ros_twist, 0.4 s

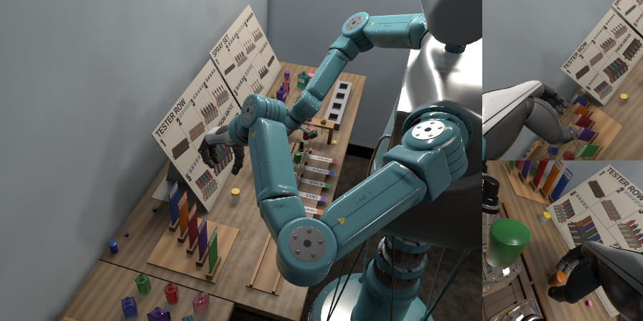R 458 -134 30, 0 1 -100, 86 51 0, 36, tips 15 21 125, 24 72 125, 6 72 125. L 464 232 318, 0 0 -100, -99 17 0, 42, tips 15 -18 124, 24 -75 126, 6 -75 125. Base. Camera 148 934 1030, 27 -69 -67, -93 -36 0

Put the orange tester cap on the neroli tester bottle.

right_twist: {linear: {x: 0.000, y: 0.000, z: 0.000}, angular: {x: 0.00, y: 0.00, z: 0.00}}
right_gripper: {position: 0.024}
right_thumb: {thumb_x: 0.000, thumb_y: 0.019, thumb_z: 0.000}
right_index: {index_x: -0.002, index_y: -0.015, index_z: 0.000}
right_middle: {middle_x: 0.000, middle_y: -0.015, middle_z: 0.000}
left_twist: {linear: {x: 0.000, y: 0.000, z: 0.000}, angular: {x: 0.00, y: 0.00, z: 0.00}}
left_gripper: {position: 0.042}
left_thumb: {thumb_x: 0.000, thumb_y: 0.000, thumb_z: 0.000}
left_index: {index_x: 0.000, index_y: 0.000, index_z: 0.000}
left_middle: {middle_x: 0.000, middle_y: 0.000, middle_z: 0.000}
cmd_vel: {linear: {x: 0.000, y: 0.000}, angular: {z: 0.000}}
